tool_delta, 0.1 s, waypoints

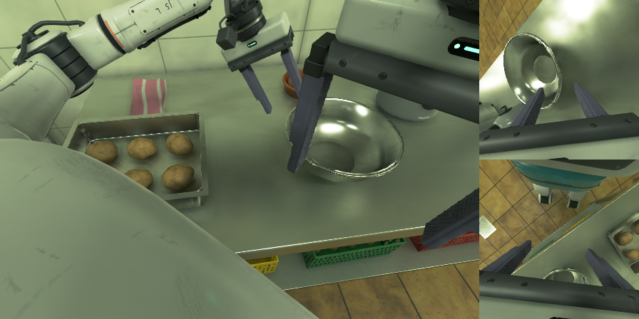R 121 201 125, 0 100 0, -80 0 60, 128. L 101 322 437, 48 87 -11, -85 49 18, 70. Camera 455, 0 77 64, 100 0 0

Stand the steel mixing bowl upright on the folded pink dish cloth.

R500500500 L502496506501500500500
